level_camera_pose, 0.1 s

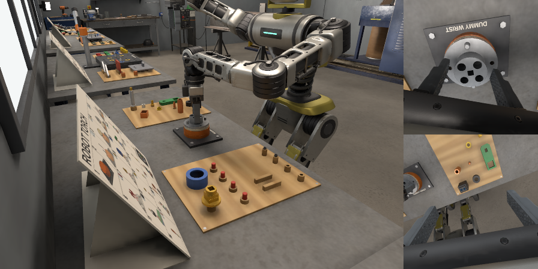R -114 96 1207, 0 100 0, -30 0 96, 110. L -29 375 925, 0 100 0, 10 0 -100, 66. Base. Camera 1236, -1 44 90, 100 2 0
R472524552500600500470500596110 L493594481500600500510500400066 B500500500

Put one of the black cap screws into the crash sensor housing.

L493591481
